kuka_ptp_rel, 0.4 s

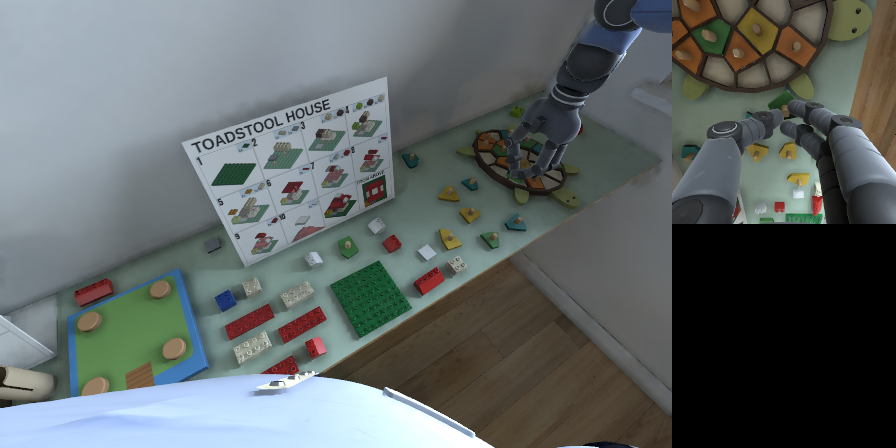R joints 115 45 -121 107 -73 13 -69, 744 -307 96, 0 -1 -100, -78 -63 1, 0, tips 0 -12 176, 15 14 179, -15 5 176. Torso joints 606. Base. Camera 127 10 611, 56 13 -82, 22 -97 -1

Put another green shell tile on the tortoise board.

PTP_REL {A1 0.29, A2 1.10, A3 -2.32, A4 -6.70, A5 0.11, A6 1.58, A7 -9.47}
SET_torso({t1 1.2})
